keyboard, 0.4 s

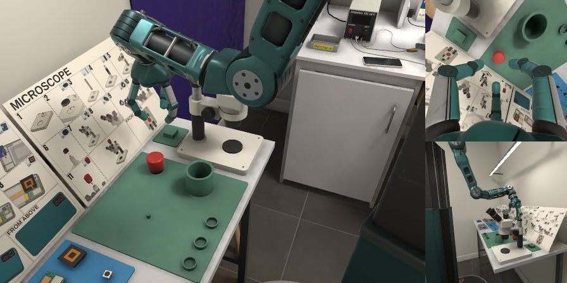R -139 500 735, 0 100 1, -23 1 -97, 53, tips 0 -35 152, 31 18 153, -30 17 153. Base. Camera 677, -1 63 78, 100 1 0

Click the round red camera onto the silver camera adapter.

> a19 f67 s12 q2
